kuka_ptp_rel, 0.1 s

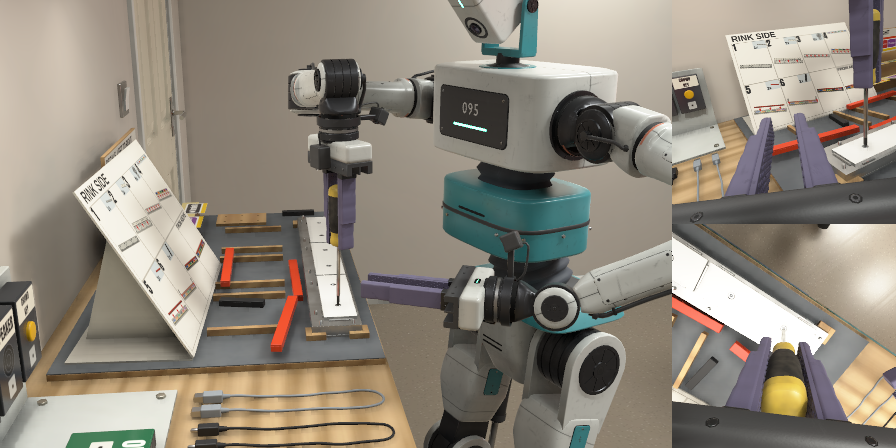R joints 96 2 -81 79 -86 100 -105, 440 54 154, 0 0 -100, -6 100 0, 29. L joints -1 82 -34 119 -135 -27 17, 466 213 130, 69 -72 0, -72 -69 0, 24. Torso joints 400. Base. Camera 972 1128 531, -42 -86 -28, -90 44 -1

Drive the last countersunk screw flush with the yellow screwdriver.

R: PTP_REL {A1 0.02, A2 -0.17, A3 -0.07, A4 -0.18, A5 -0.23, A6 0.30, A7 -8.95}
R: GRIP(18.7)
